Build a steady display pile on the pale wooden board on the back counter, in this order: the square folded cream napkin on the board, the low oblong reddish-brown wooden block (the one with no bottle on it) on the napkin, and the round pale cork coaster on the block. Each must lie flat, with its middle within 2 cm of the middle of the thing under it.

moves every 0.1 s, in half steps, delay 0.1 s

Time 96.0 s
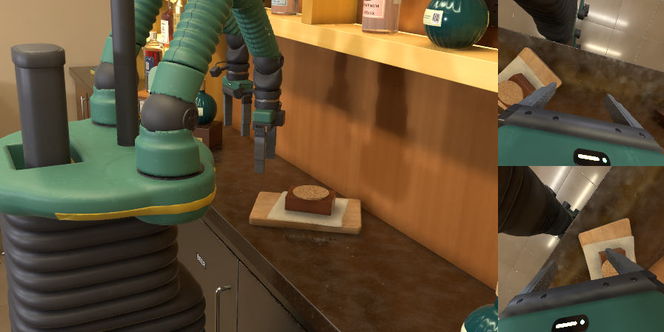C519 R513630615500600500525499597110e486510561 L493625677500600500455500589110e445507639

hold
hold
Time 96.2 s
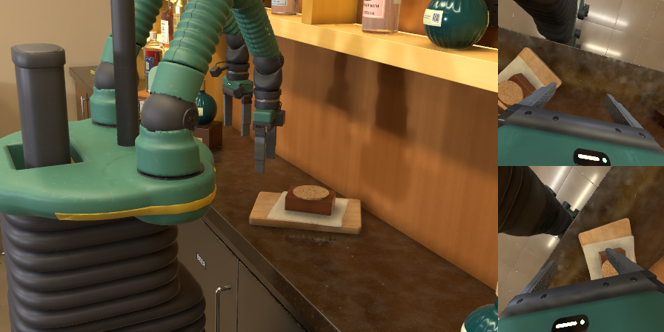C519 R513630615500600500525499597110e486510561 L493625677500600500455500589110e445507639

done
